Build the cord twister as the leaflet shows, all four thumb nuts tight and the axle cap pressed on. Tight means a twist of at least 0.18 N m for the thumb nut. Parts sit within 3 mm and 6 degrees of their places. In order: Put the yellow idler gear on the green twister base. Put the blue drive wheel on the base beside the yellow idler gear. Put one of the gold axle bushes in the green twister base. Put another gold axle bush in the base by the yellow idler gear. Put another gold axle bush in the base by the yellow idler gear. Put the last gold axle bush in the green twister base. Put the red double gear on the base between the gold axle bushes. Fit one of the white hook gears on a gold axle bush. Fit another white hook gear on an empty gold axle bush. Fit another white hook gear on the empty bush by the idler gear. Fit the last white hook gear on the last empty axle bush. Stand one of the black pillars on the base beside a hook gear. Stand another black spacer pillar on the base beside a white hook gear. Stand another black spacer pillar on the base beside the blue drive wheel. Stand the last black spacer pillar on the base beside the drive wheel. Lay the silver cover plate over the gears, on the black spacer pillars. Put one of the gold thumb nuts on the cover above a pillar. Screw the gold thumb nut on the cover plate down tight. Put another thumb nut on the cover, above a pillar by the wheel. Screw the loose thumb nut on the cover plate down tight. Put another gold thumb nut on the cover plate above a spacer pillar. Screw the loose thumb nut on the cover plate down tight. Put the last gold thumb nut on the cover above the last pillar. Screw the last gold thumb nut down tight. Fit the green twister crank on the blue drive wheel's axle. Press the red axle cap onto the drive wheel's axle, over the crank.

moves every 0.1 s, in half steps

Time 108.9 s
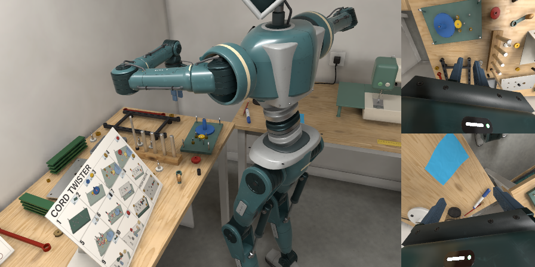C532 R576679615500600500426500433110e648598613 L466655566500600501442500419025e435600497

B497507485
B497507484
B497507484
B498507483
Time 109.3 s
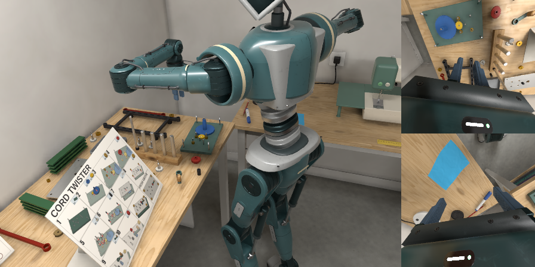C532 R580679611500600500423500437110e651598606 L468654568500600501438500422025e433600501

B498508483
B497508483
B497508483
B497508483
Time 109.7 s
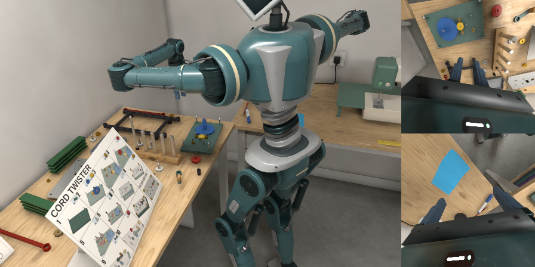C532 R583679607500600500419500441110e654598598 L469654569500600501434500425025e431600504

B497508483
B497507483
B497507483
B498507484
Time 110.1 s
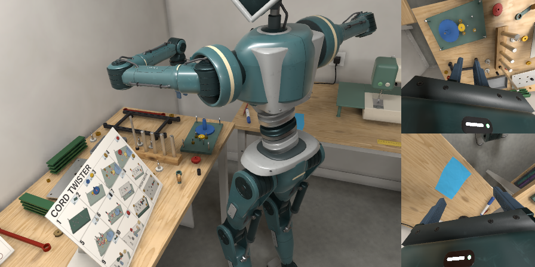C532 R587679602500600500416500445110e657598590 L471654571500600501430500429025e430600508

B498507485
B498506486
B498506487
B498506488
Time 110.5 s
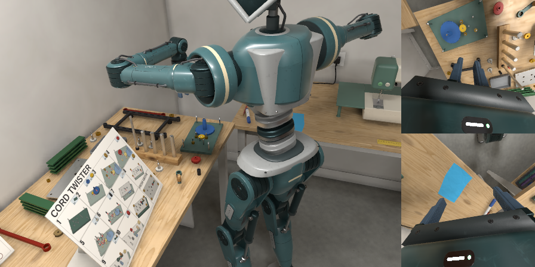C532 R590679599500600500414500449110e659598583 L472654572500600501427500432025e428600511

B498505489
L500500500 B498504490
B498504491
B499503493
